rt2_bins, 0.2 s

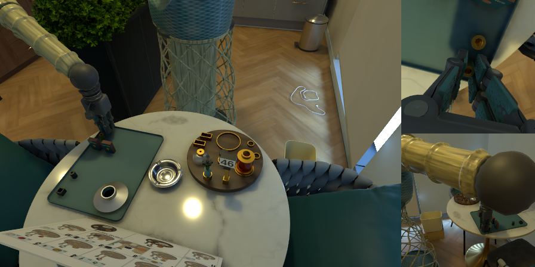R 435 -467 785, -1 0 -100, -47 -88 1, 13. Camera 1169 -229 1431, -68 13 -72, 22 98 -3

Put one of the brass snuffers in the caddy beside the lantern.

0 129 130 143 128 128 129 237
